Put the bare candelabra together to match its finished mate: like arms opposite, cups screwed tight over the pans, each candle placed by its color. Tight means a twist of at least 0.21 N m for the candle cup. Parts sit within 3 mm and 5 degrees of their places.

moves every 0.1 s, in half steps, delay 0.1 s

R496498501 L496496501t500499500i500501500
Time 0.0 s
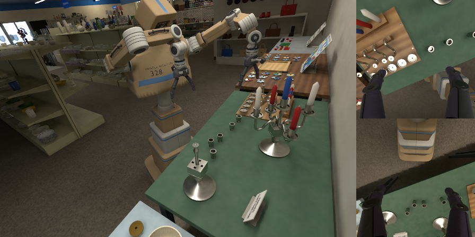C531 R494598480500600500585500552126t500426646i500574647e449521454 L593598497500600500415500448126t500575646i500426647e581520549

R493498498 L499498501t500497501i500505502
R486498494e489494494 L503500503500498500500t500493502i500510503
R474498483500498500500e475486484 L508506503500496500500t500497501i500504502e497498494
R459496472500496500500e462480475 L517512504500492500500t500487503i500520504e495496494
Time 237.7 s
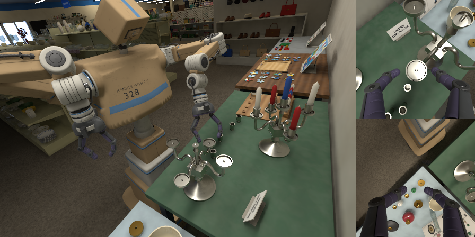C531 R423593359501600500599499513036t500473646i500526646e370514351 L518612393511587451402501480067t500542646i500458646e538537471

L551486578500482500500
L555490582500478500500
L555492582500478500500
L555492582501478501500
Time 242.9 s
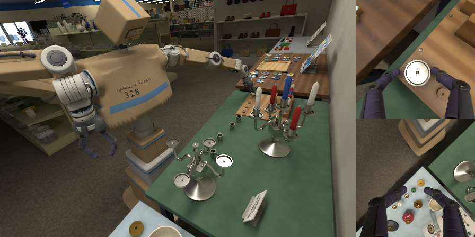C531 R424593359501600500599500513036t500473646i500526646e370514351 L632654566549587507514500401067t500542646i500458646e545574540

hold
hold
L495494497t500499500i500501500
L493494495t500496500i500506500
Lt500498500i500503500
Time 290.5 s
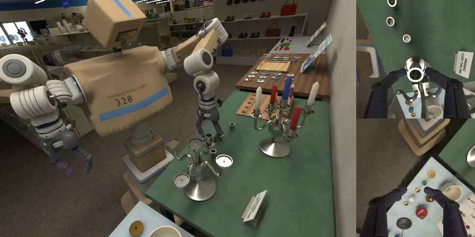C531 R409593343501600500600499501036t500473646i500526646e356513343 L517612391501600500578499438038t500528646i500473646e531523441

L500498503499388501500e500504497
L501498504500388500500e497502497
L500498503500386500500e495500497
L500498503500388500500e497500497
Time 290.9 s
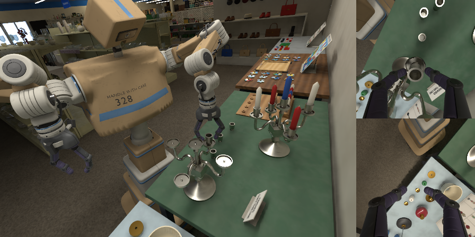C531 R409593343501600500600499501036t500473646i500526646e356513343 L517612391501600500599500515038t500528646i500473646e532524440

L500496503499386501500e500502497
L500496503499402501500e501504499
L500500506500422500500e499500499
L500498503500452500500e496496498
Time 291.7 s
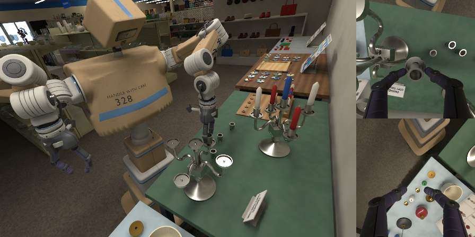C531 R409593343501600500600499501036t500473646i500526646e356513343 L517612391501600500541500591038t500528646i500473646e531523440

hold
Lt500496500i500504500
Lt500496500i500504500
Lt500496500i500504500
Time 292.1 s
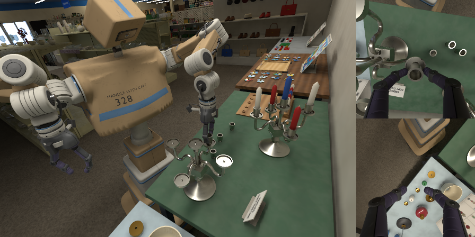C531 R409593343501600500600499501036t500473646i500526646e356513343 L517612391501600500541500591030t500523646i500477646e531523440

Lt500496500i500504500
Lt500499500i500501500
Lt500496499i500507498
Lt500492497i500512496
Lt500491497i500514495
Lt500490496i500515495
Lt500490497
hold
L500498503
hold
L500498503499508499500
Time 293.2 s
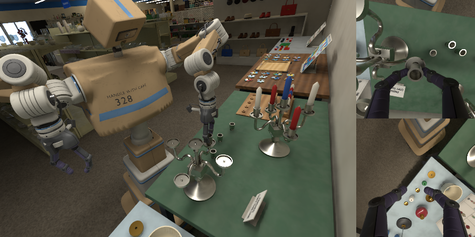C531 R409593343501600500600499501036t500473646i500526646e356513343 L517612391501600500541500591024t500520646i500479646e531523440

L500498503499520499500
L500500503500536500500
L500500503500552500500
L500500503500562500500
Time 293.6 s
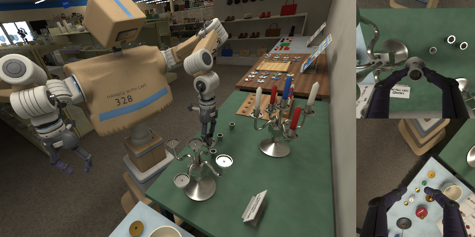C531 R409593343501600500600499501036t500473646i500526646e356513343 L517612391501600500557500582024t500520646i500479646e531523440

L498500504500566500500
L498500504500566500500
L500498503500564500500
L500498503500564500500
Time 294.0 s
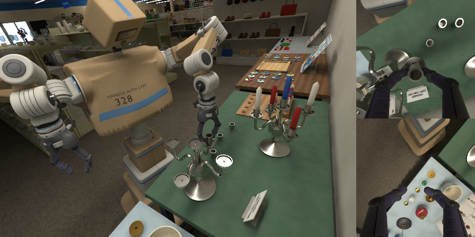C531 R409593343501600500600499501036t500473646i500526646e356513343 L517612391501600499588499547024t500520646i500479646e530521441

L500500503500564500500
L500500503500566500500
L501498504500564500500
L500498503500566500500
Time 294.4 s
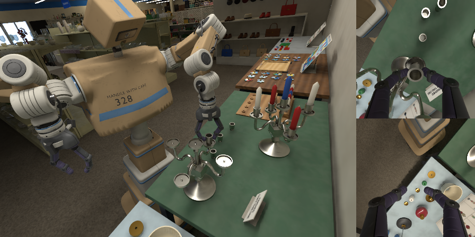C531 R409593343501600500600499501036t500473646i500526646e356513343 L517612391501600499600499503024t500520646i500479646e529519441

L501498504500564500500
L498498504500564500500
L500500506501564499500
L501500504501564499500
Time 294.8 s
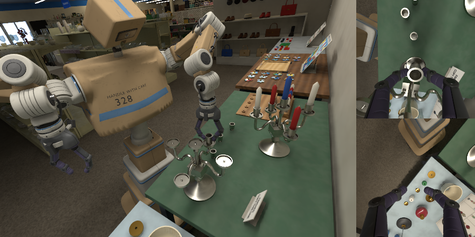C531 R409593343501600500600499501036t500473646i500526646e356513343 L517612391500600499591499458024t500520646i500479646e527517441

L501498504500564500500
L501498504500564500500
L501498504500564500500
L501498504500566500500
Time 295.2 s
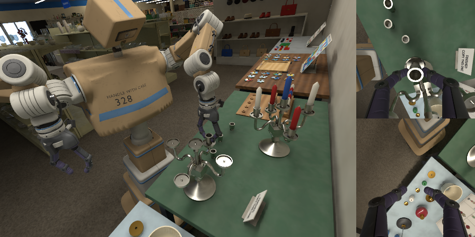C531 R409593343501600500600499501036t500473646i500526646e356513343 L517612390501600500562499422024t500520646i500479646e526516441

L501500504500564500500
L501500504500564500500
L501498504500564500500
L501498504500566500500
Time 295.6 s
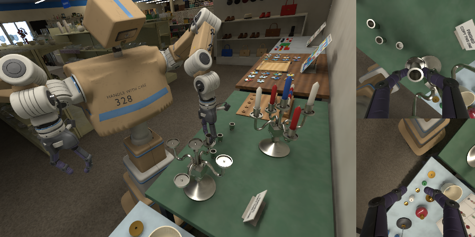C531 R409593343501600500600499501036t500473646i500526646e356513343 L517612390500600500520500402024t500520646i500479646e524514441

L501500504500564500500
L501500504501564499500
L501498504501564499500
L501498504500564500500
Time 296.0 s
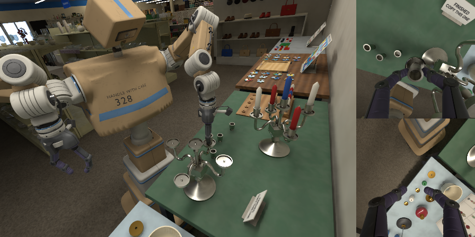C531 R409593343501600500600499501036t500473646i500526646e356513343 L517612390500600500474500403024t500520646i500480646e522512441

L501498504500564500500
L501500504500564500500
L501500504500566500500
L500498503500564500500
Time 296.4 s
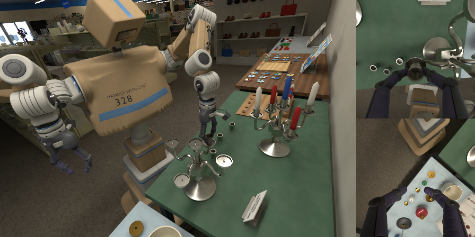C531 R409593343501600500600499501036t500473646i500526646e356513343 L517612390500600500434500425024t500520646i500480646e520510440

L501498504501566499500
L501500504500564500500
L501500504500564500500
L500498503500556500500
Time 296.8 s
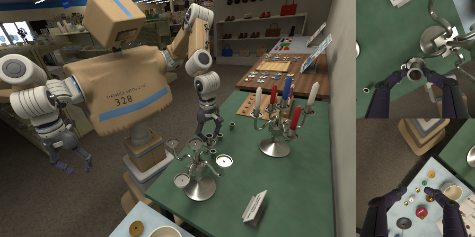C531 R409593343501600500600499501036t500473646i500526646e356513343 L517612390500600500407500463024t500520646i500480646e517509440

L500498503500544500500
L500498503500526500500
L500498503500512500500
hold
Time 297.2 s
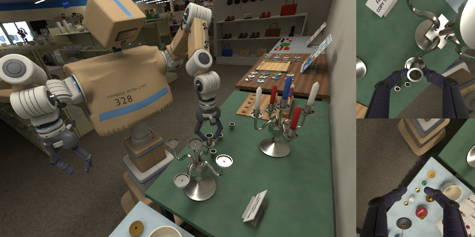C531 R409593343501600500600499501036t500473646i500526646e356513343 L517612390500600500401500490024t500520646i500480646e515508440

hold
Lt500493498i500510497
Lt500498499i500503499
Lt500501500i500499500
Lt500504500i500497500
Lt500506500i500495500
Lt500507500i500494500
Lt500504500i500496500
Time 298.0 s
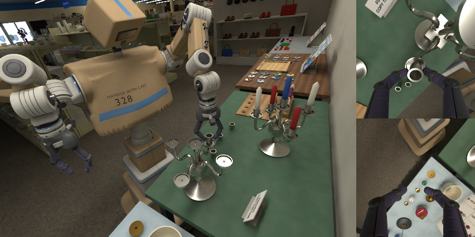C531 R409593343501600500600499501036t500473646i500526646e356513343 L517612390500600500400500490031t500524646i500477646e515508440

hold
L500496503500498500500
L500496503499488499500e510508499
L501496504499474499500e520514501
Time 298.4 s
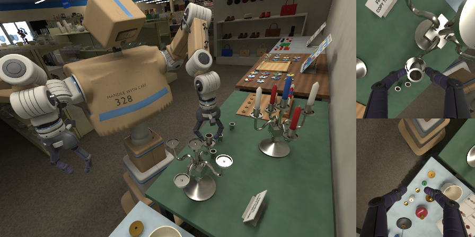C531 R409593343501600500600499501036t500473646i500526646e356513343 L517612390500600500401500489039t500528646i500473646e515508440

L501498504500460500500e528520502
L500498503500444500500e535528501
L500498503500422500500e548544500
L500498503500402500500e547550498
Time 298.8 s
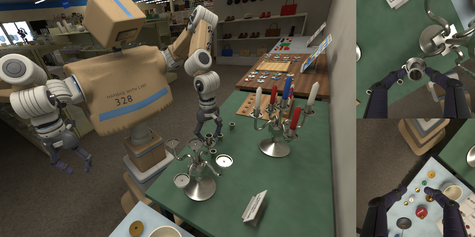C531 R409593343501600500600499501036t500473646i500526646e356513343 L517612390501600500410501456039t500528646i500473646e521511441

L501498504500392500500
L498498504500390500500
L498498504500390500500
L500498503500388500500
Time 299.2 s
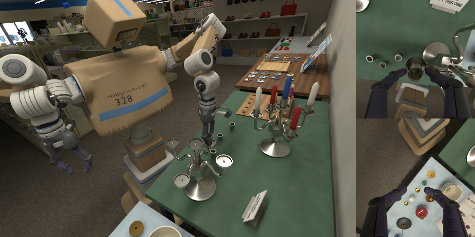C531 R409593343501600500600499501036t500473646i500526646e356513343 L517612391500600500465500406039t500528646i500473646e529519441

L500498503499388499500e507516496
L500498503499390499500e504512496
L500498503500390500500e504514496
L500498503499388501500e507518496
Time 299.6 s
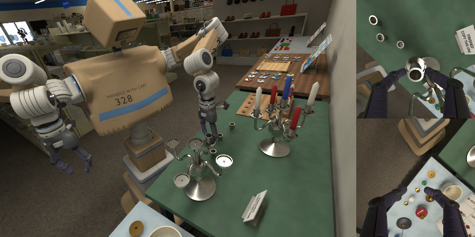C531 R409593343501600500600499501036t500473646i500526646e356513343 L518612391501600500543499410039t500528646i500473646e531522441

L500498503499388501500e501508499
L500498503500388500500e500506497
L498498504500390500500e496502496
L500498503500390500500e500504497
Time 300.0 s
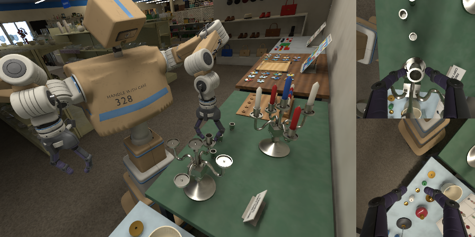C531 R409593343501600500600499501036t500473646i500526646e356513343 L517612391500600500595499467039t500528646i500473646e532524440

L501498504499388501500e499500499
L500498503499388501500e499502499
L500498503500388500500e496500498
L498498504500390500500e499504496
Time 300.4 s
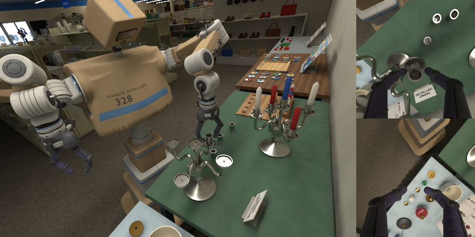C531 R409593343501600500600499501036t500473646i500526646e356513343 L517612391501600500585500553039t500528646i500473646e531524440

L501496504499388501500e501504499
L501498504499390501500e500500500
L501498504500388500500e499502499
L500496503500394500500e496498496
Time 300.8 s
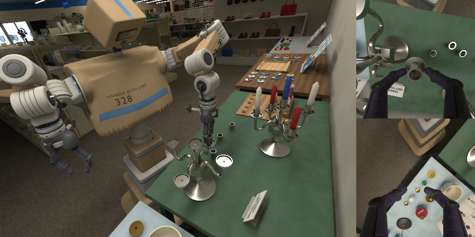C531 R409593343501600500600499501036t500473646i500526646e356513343 L517612391501600500530500595039t500528646i500473646e532524441

L500498503500414500500e499500499
L500498503499436499500
L500498503497466500500
hold
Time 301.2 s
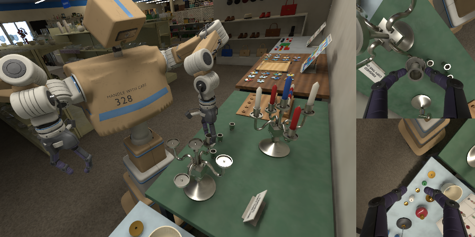C531 R409593343501600500600499501036t500473646i500526646e356513343 L517612391501600500475500597039t500528646i500473646e532524440

hold
Lt500495500i500504500
hold
Li500504500
Lt500495500i500504500
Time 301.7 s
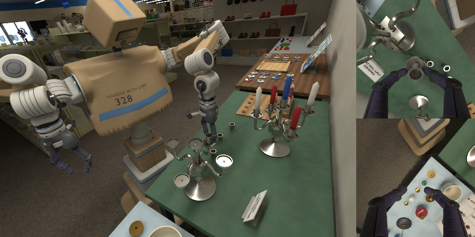C531 R409593343501600500600499501036t500473646i500526646e356513343 L517612391501600499473501596033t500525646i500475646e532525441

Lt500495500i500504500
Li500504500
Lt500499500i500500501
Lt500496498i500506498
Lt500492497i500511496
Lt500490496i500515494
Li500514495
Lt500490497
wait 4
L500498503500508500500
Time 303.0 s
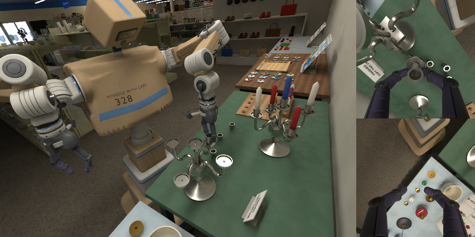C531 R409593343501600500600499501036t500473646i500526646e356513343 L517612391501600499473501596024t500520646i500479646e532525441

L500498503500520500500
L500498503500538500500
L500500503500554500500
L498500504500564500500
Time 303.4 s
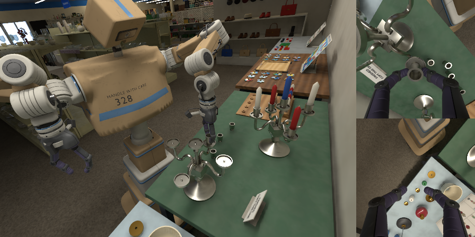C531 R409593343501600500600499501036t500473646i500526646e356513343 L517612391501600499487501599024t500520646i500479646e532524441

L498500504500564500500
L500500503500566500500
L500498503500566500500
L500498503501566499500
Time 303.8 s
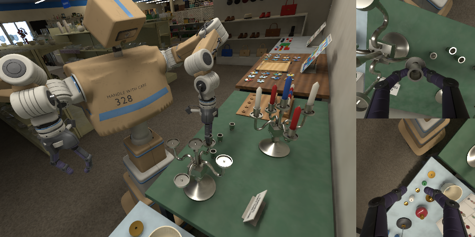C531 R409593343501600500600499501036t500473646i500526646e356513343 L517612391501600499532500595024t500520646i500480646e531523441

L500500503501566499500
L500500503500566500500
L500498503500566500500
L501498504500566500500
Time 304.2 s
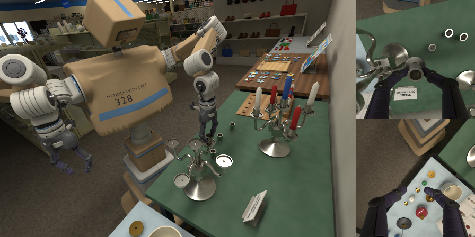C531 R409593343501600500600499501036t500473646i500526646e356513343 L517612391501600500572500570024t500520646i500480646e530521441

L500498503500564500500
L501498504500564500500
L501500504500566500500
L501500504500564500500
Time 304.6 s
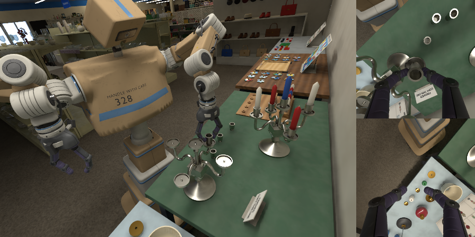C531 R409593343501600500600499501036t500473646i500526646e356513343 L517612391500600499596500530024t500520646i500479646e528519441

L498498504500566500500
L498498504500566500500
L501500504500564500500
L501500504500566500500
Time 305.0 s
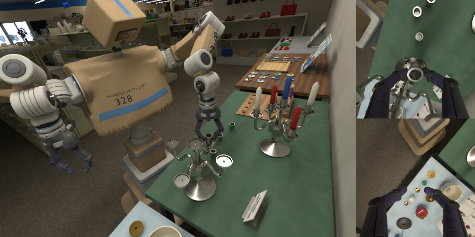C531 R409593343501600500600499501036t500473646i500526646e356513343 L517612391500600500599500483024t500520646i500479646e527517441

L501498504500566500500
L501498504500566500500
L501498504500564500500
L501498504499566499500
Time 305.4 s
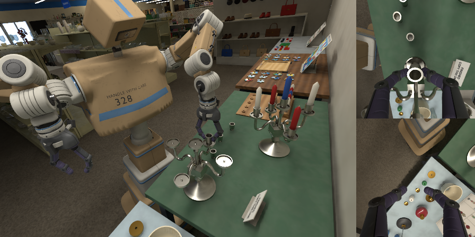C531 R409593343501600500600499501036t500473646i500526646e356513343 L517612391500600500580500441024t500520646i500479646e525515441

L501500504499564499500
L501500504501566499500
L501498504501566499500
L501498504500566500500
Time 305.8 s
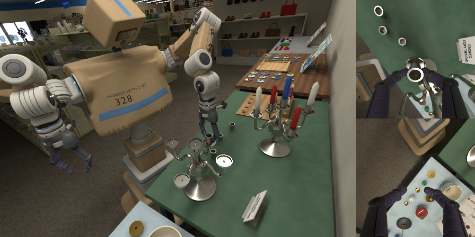C531 R409593343501600500600499501036t500473646i500526646e356513343 L517612390500600500545500411024t500520646i500479646e523513441

L501498504500564500500
L501500504500566500500
L501500504500566500500
L501498504500566500500
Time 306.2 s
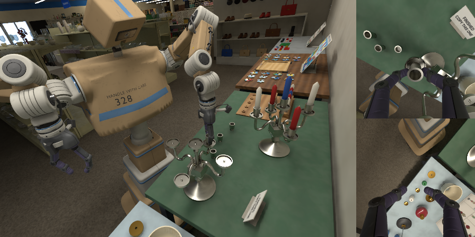C531 R409593343501600500600499501036t500473646i500526646e356513343 L517612390500600500499500400024t500520646i500479646e521511440

L501498504500564500500
L501500504500564500500
L501500504501564499500
L501498504501566499500
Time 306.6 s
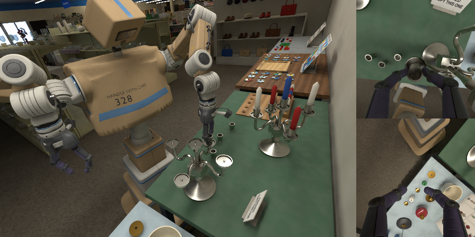C531 R409593343501600500600499501036t500473646i500526646e356513343 L517612390500600500454500411024t500520646i500479646e519510440

L501498504500566500500
L501500504500564500500
L501498504500566500500
L501498504500566500500
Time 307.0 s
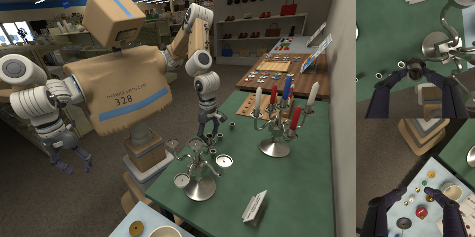C531 R409593343501600500600499501036t500473646i500526646e356513343 L517612390500600500419500442024t500520646i500479646e517508440

L501500504500564500500
L501500504500564500500
L501498504500564500500
L501498504500564500500
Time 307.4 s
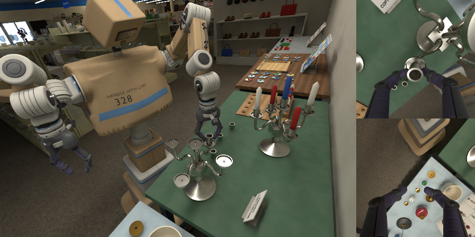C531 R409593343501600500600499501036t500473646i500526646e356513343 L517612391500600500401500485024t500520646i500479646e515507440

L500498503500566500500
L500500503499558499500
L500500503499544499500
L500498503500528500500
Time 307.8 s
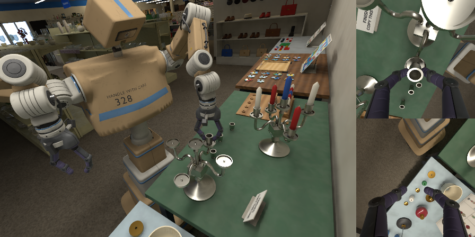C531 R409593343501600500600499501036t500473646i500526646e356513343 L517612391500600500404500530024t500520646i500479646e515507440

hold
L501498501500502500500
hold
hold
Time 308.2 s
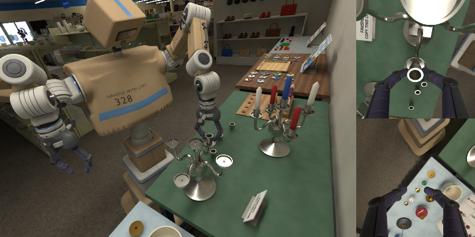C531 R409593343501600500600499501036t500473646i500526646e356513343 L517612391500600500409500541024t500520646i500479646e515507440

hold
Lt500494498i500509498
Lt500499500i500502500
Lt500502500i500499500
Lt500504500i500497500
Lt500506500i500494500
Lt500507500i500494500
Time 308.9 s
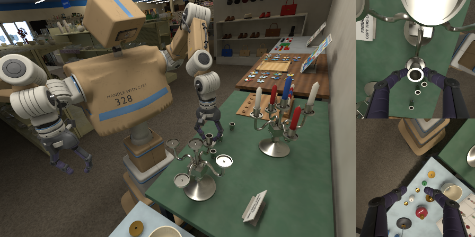C531 R409593343501600500600499501036t500473646i500526646e356513343 L517612391501600500409501541029t500523646i500477646e515507440

Lt500504500i500496500
hold
hold
L501498504
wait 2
